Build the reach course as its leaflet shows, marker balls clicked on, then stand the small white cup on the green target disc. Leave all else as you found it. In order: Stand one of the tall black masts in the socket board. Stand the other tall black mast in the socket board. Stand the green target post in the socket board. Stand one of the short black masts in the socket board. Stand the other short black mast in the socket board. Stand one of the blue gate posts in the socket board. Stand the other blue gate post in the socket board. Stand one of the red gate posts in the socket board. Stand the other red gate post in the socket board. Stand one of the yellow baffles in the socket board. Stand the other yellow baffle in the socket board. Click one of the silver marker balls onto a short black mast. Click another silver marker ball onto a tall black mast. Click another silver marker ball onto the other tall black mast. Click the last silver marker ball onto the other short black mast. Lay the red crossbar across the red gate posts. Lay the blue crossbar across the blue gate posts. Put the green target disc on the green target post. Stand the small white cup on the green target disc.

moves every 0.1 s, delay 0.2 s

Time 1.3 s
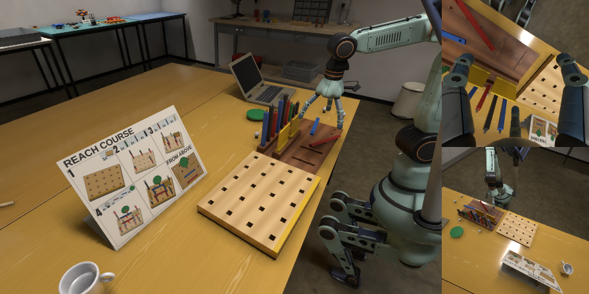C535 R596607454501600500443500418142t500418647i571541647m429541647e681532446

hold
R500499500
R500495500e500496499
R500490499e501491499
R501485499e501486498
R501481500e501482497
R501476500e501479496
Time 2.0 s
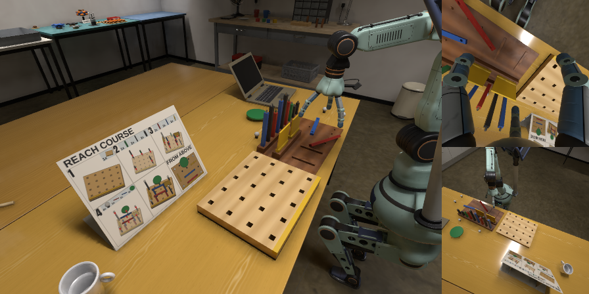C535 R596604454501600500443500418142t500418647i571541647m429541647e681528445

R500474500e501478496
R500475500e500478496
R500479500e500478496
R500480500e500478496
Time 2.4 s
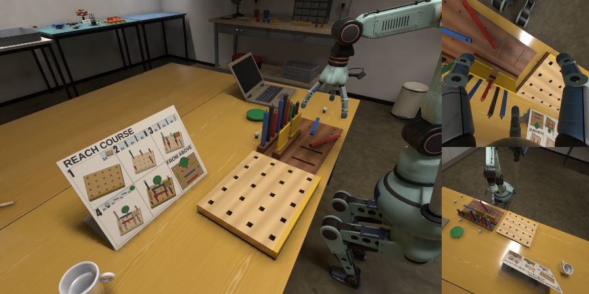C535 R596594454501600500443500418142t500418647i571541647m429541647e682521444

R500481500e500478496
R500480500e500478496
R499480500e499478497
R499481500e499478497
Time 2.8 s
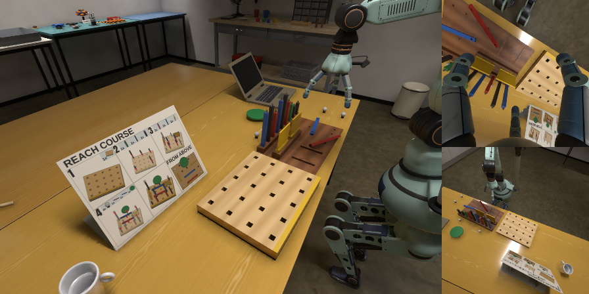C535 R596585454501600500443500418142t500418647i571541647m429541647e681511442

R500480501e500478497
R500479501e500479497
R499481500e500480498
R499481500e500480498
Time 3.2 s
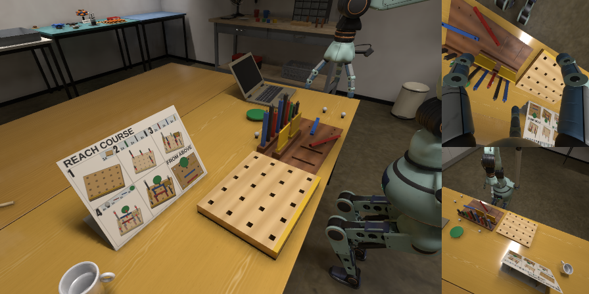C535 R596576454501600500443500418142t500418647i571541647m429541647e681501441

R500480500e500480498
R500480500e500480499
R499480500e500480499
R499480501e500480499
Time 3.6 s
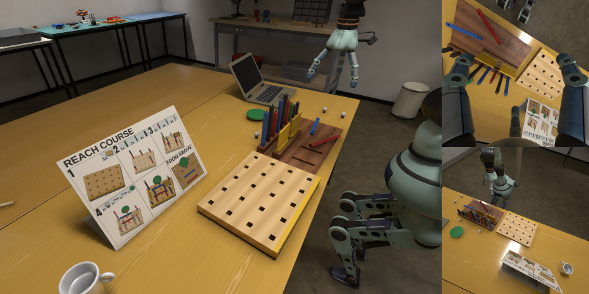C535 R596567454501600500443500418142t500418647i571541647m429541647e680493440

R500480501e500480499
R500480500e500480499
R500480500e500480499
R500482500e500480500
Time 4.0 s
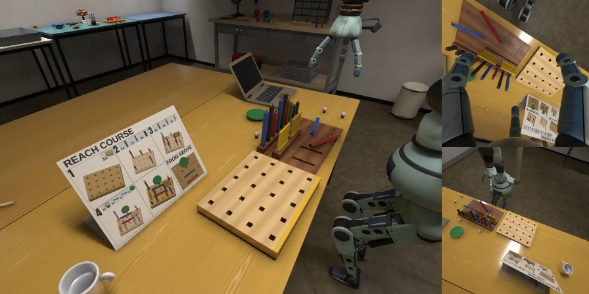C535 R596558454501600500443500418142t500418647i571541647m429541647e680484440

R500486500e499480500
R500492500e499486500
R500497500
hold
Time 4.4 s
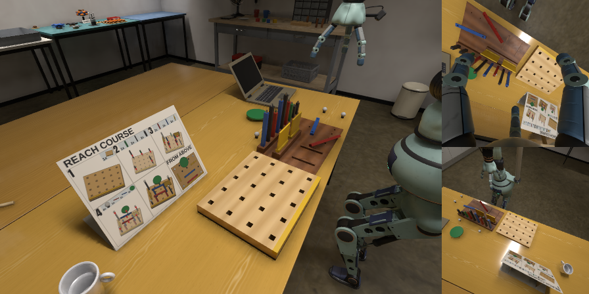C535 R596550454501600500443500418142t500418647i571541647m429541647e680474439

hold
hold
hold
hold
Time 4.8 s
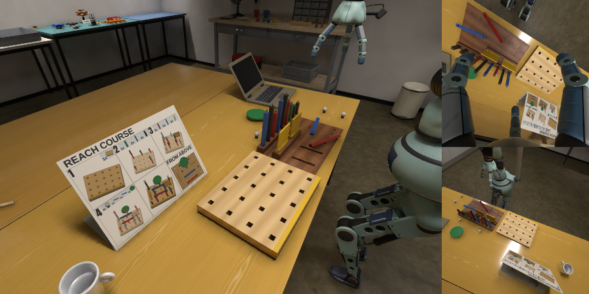C535 R596550454501600500443500418142t500418647i571541647m429541647e680474439

B500503500
B500508500
B499514500
B499520500
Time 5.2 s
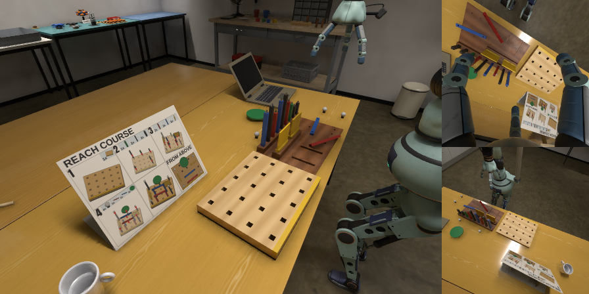C535 R595550454501600500443500418142t500418647i571541647m429541647e679474438

B499525500
B499528500
B498531500
B498533500
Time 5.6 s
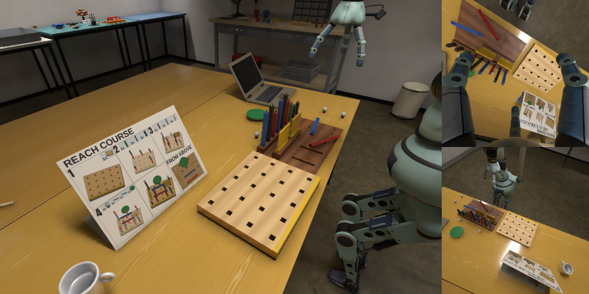C535 R591550447501600500443500418142t500418647i571541647m429541647e675474432

B499535500
B499535501
B498533501
B498531500
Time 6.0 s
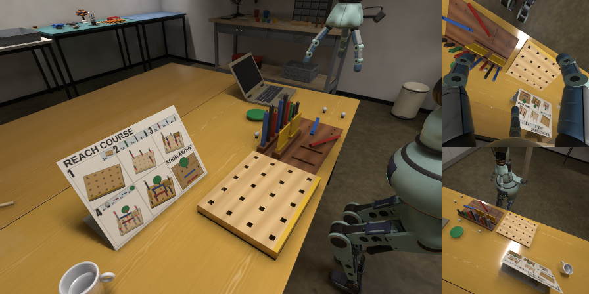C535 R584549435501600500443500418142t500418647i571541647m429541647e668474420

B499527500
B499523500
B499518500
B500513500
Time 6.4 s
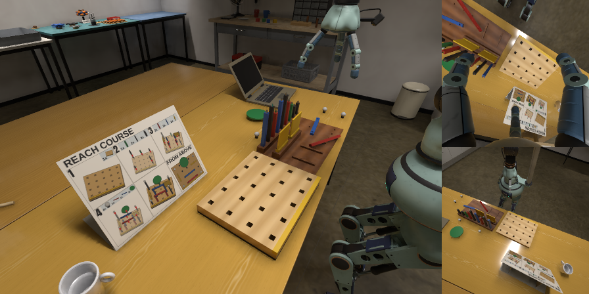C535 R576549422501600500443500418142t500418647i571541647m429541647e660474408

B500507500
hold
hold
hold
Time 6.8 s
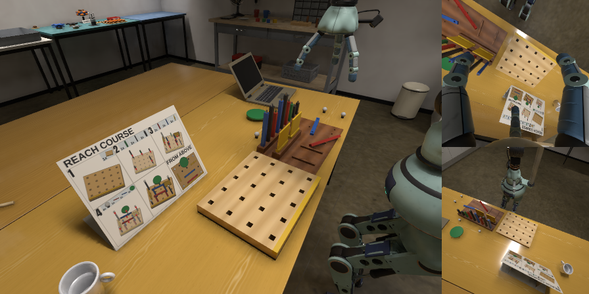C535 R572550417501600500443500418142t500418647i571541647m429541647e657474403

hold
hold
R498500507t500511500i491495500m509495500
R496501515t500512500i490494500m510494500
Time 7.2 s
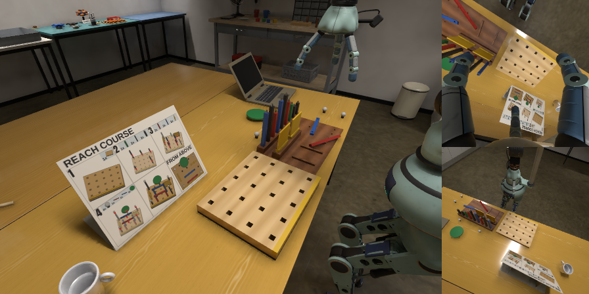C535 R573549418501600500443500418142t500418647i571541647m429541647e657474403

R494506519t500511500i491495500m509495500
R494511520t500507499i491495499m509495499
R494513520t500506500i491495500m509495500
R494513521t500505500i491495500m509495500
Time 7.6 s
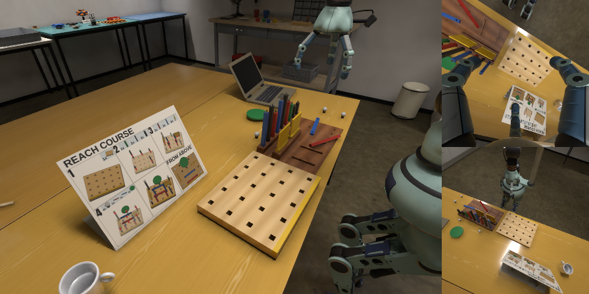C535 R571551424501600499443500418123t500431647i560535647m440535647e653474403

R494514520501501500500t500506500i490494500m510494500
R494514520t500507500i490494500m510494500
R494514520t500508500i490494500m510494500
R495515519t500508500i490494500m510494500
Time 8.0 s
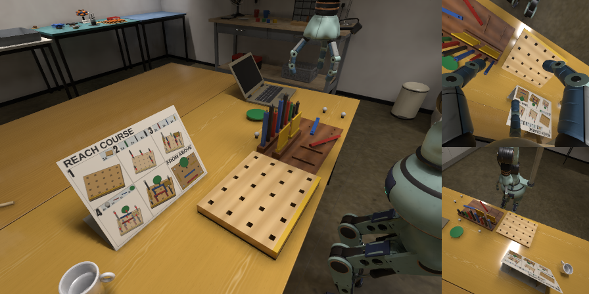C535 R568557432501600499443500418103t500437647i550529647m450529647e648475405

R495515519t500508500i490494500m510494500
R494515519t500508500i489494500m511494500
R494515520t500508500i489494500m511494500
R494515519t500511500i489494500m511494500
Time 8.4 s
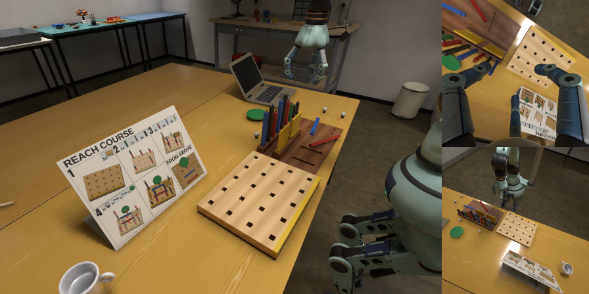C535 R566563440501600500442500418077t500447647i538522647m462522647e642476408

R494515519t500512500i490494500m510494500
R495515519t500512500i495497500m505497500
R495515519t500513500i496498500m504498500
R495515519501501501500
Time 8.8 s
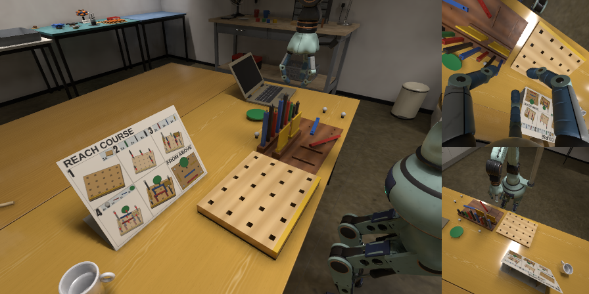C535 R563570449501600500442500418050t500460647i525515647m475515647e636479412

R494515519t500506498i490494496m511494496
R494516519t500504500i499499500m501499500
R495515519500500500500t500506498i493496497m506496497
R495515519t500502500i504502501m496502501
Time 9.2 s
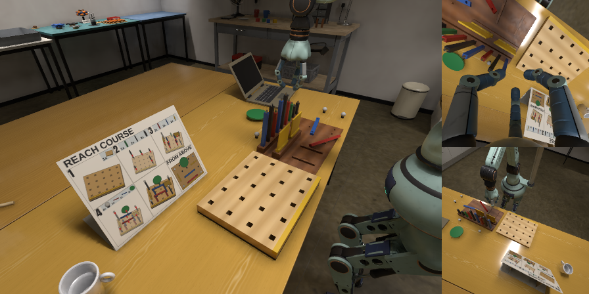C535 R561577458500600500442500419033t500473646i520512646m480512646e630482416

R494516519t500500501
R494516518
R495516518
R495516518
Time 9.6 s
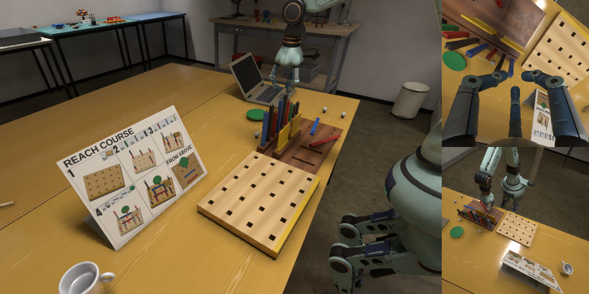C535 R558585467501600499442500419031t500476646i520511646m480511646e623487423

R494516518501501500500
R495517518
R495518518
R495518516
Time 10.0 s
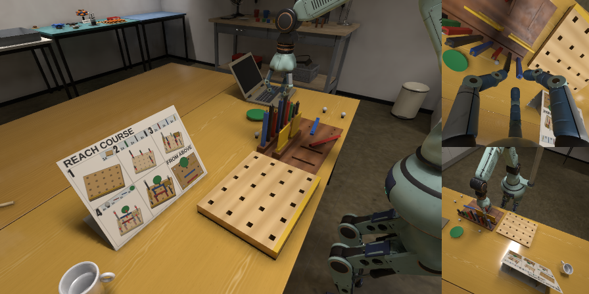C535 R556591474501600500441500419032t500475647i521512646m479512646e619491427

R497518511500500501500
R499518506
R500511502
hold
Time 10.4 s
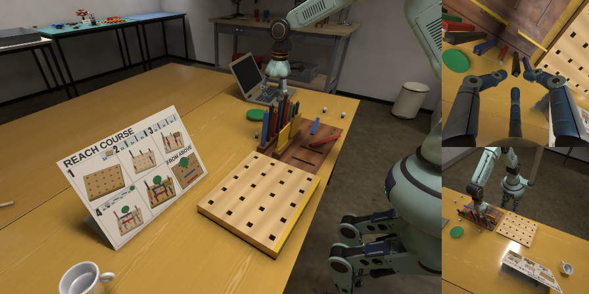C535 R554599481500600500441500419032t500475647i521512646m479512646e614496433

R500500500
hold
hold
hold
R499509499500500499500
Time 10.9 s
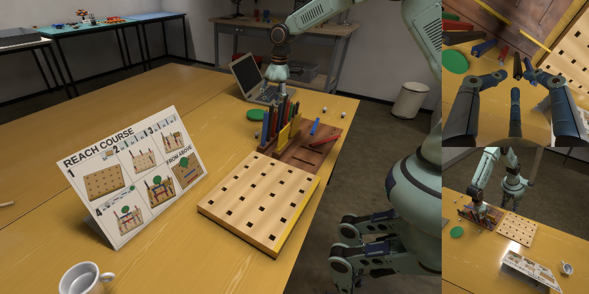C535 R554602481500600500441500419032t500475647i521512646m479512646e614497434

R499519499500501499500
R499526500
R500528500
R501526500
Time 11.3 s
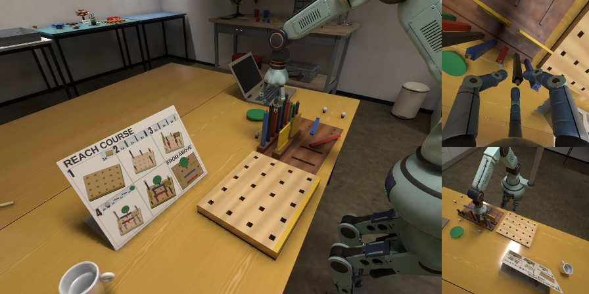C535 R553609481501600500440500420032t500475647i521512646m479512646e611500435

R500520500
R500511500
hold
hold
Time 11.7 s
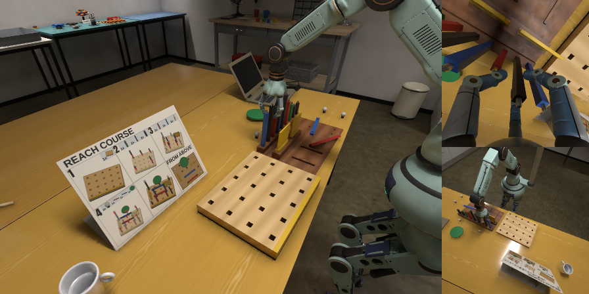C535 R553618481501600500440500420032t500475647i521512646m479512646e608504438

Rt500507500i496498501m504498501
Rt500513500i491495501m509495501
Ri490494500m510494500
Ri494497499m506497499
Rt500502499
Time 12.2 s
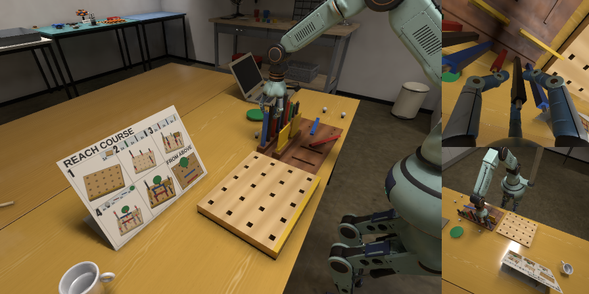C535 R553618481501600500440500420019t500484647i516509647m484509647e608504437

Rt500503497i493497496m507497496
R500498500t500506496i489495494m511495494
R500490500t500508496i486493493m514493493
R500479500t500512494i481491489m519491489
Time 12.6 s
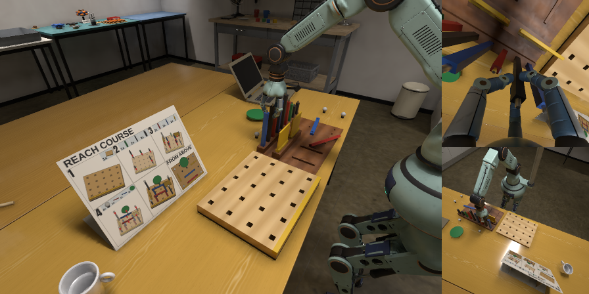C535 R553618481501600500440500420012t500489645i514507647m486507647e609504437

R500465500t500512494i480490488m520490488
R500454500i480491488
R501449499t500507496i480493489m520493489
R500448499t500504497i482496490m519496490
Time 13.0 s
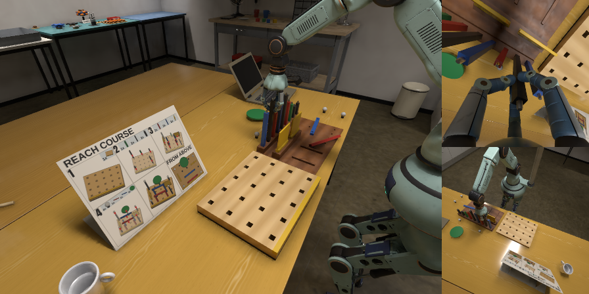C535 R553606481501600500440500420006t500495643i513504646m487503646e613498434

R500448500t500504498i482497491m518497491
R500447500t500503498i483497491m517498491
R500447500i483498492
R499449498
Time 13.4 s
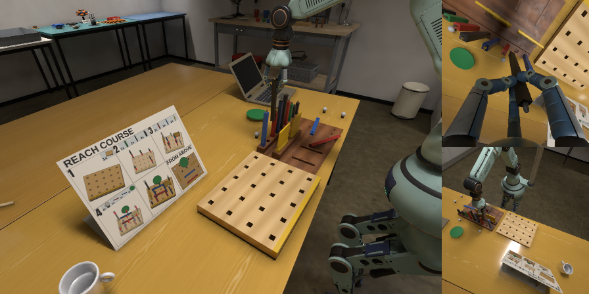C535 R553586481501600500440500420006t500495643i513504646m487503646e618493430

R494453491t500503499
R488462482i481497490m520497490
R480484471
R474507462499500500500i482497491m519498491
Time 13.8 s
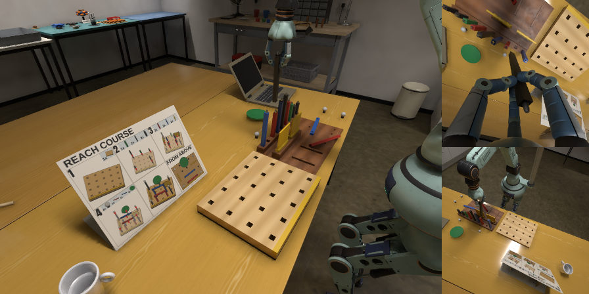C535 R552561478501600500440500420006t500495643i513504646m487504646e621489426

R472518460t500502499i482498491m518498491
R473521460t500501499
R473521460i483498492m518499492
R472521459t500500499i483498492
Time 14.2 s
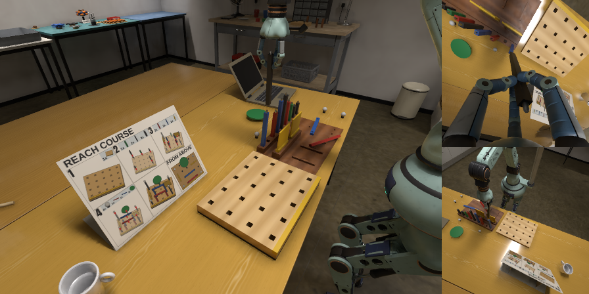C535 R542562464501600500440500420006t500495643i513505646m487504646e617490422

R472521460499500501500
R473521460t500501500i482498491m519498491
R473521461i478496488m522497488
R473520460t500503499i477496487m523496487
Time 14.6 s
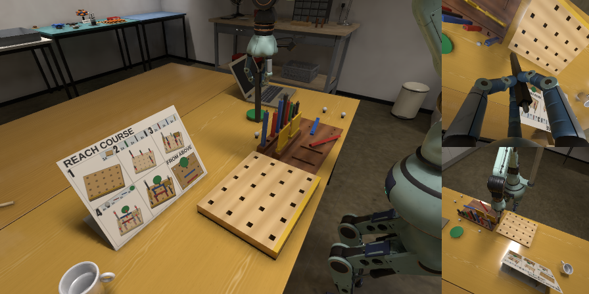C535 R529573444501600500440500420007t500494643i513505646m487505646e608494417

R473520460t500502499i479497489m521498489
R473520460t500501500i480498490m520498490
R473520460499499501500t500499500m520499490
R473521460
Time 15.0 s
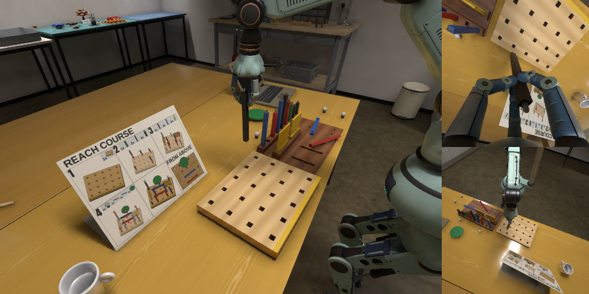C535 R518581428501600500440500420006t500495643i513505646m487505646e601499412

R473521461t500499501i481499491m519499491
R473521461t500505497i485494492m515494492
R473520461i484493491m516493491
R473521460i484494492
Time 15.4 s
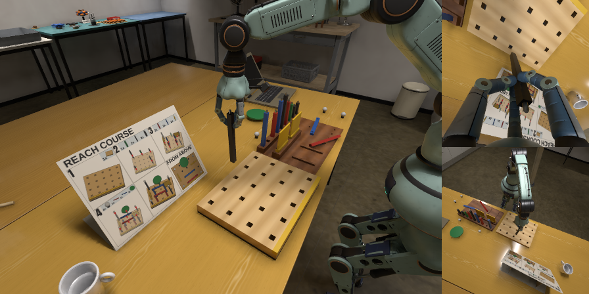C535 R506590410501600499441500419007t500494644i513505646m487505646e591508406

R475522462i484495492m516495492
R478523467499500502500
R486524479m517496492
R494522492500500501500
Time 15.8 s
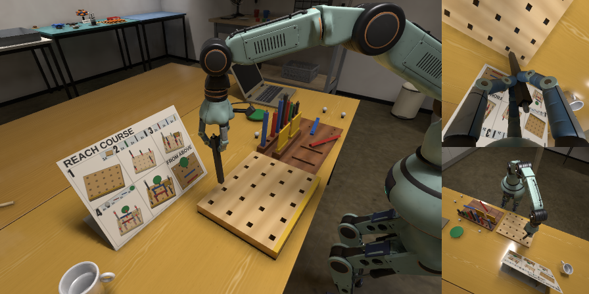C535 R495600392501600499441500419006t500495643i513504646m487503646e580523397

R498513499
Ri484496492
Rt500504498
hold
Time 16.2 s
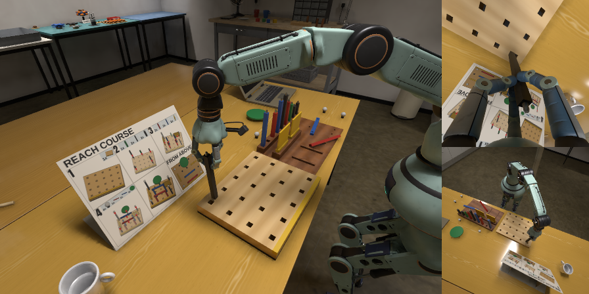C535 R491609387499600499441499419006t500495643i513504646m487503646e577531394

Rm517497492
hold
Ri484497492
hold
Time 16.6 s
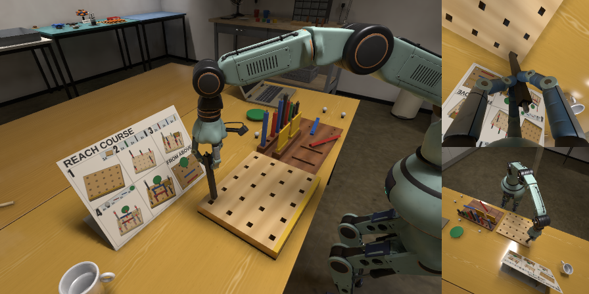C535 R491609387499600499441499419006t500494643i513504646m487503646e577530394

Rt500503498
hold
Rm516497492
R501500501499500501500
R501501501497500502500t500504498i483497492m517497491
R501501502497501502500m518497491
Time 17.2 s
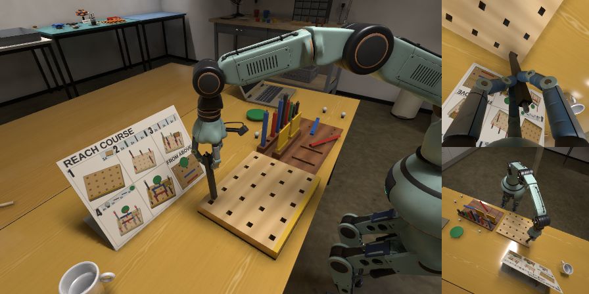C535 R491609387499600499441498419006t500494643i513504646m487504646e577530394

R501501502497501502500i483497491
R501500501497500503500
R501501502497500503500
R501501502497500502500t500503498
